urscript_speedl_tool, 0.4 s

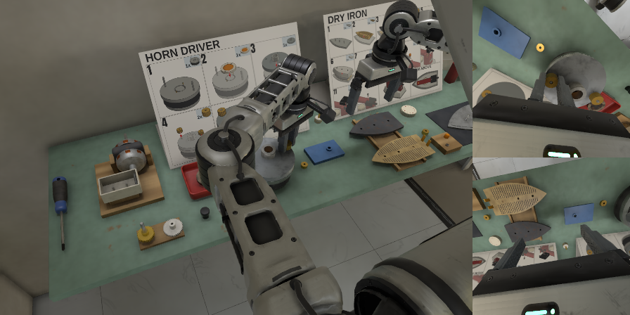R 329 519 656, 0 100 0, -90 0 -43, 110. L 123 593 586, 0 100 0, -74 0 -67, 22. Base. Camera 677, 0 74 67, 100 1 0

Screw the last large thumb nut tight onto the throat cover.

speedl(in_tool([0.000, 0.000, 0.000, 0.00, 0.00, 0.00]), a=5) # right
rq_move(0) # right
speedl(in_tool([-0.003, -0.001, 0.003, 0.00, 0.00, 2.16]), a=5) # left
rq_move(227) # left
set_base([0.000, 0.000, 0.000])
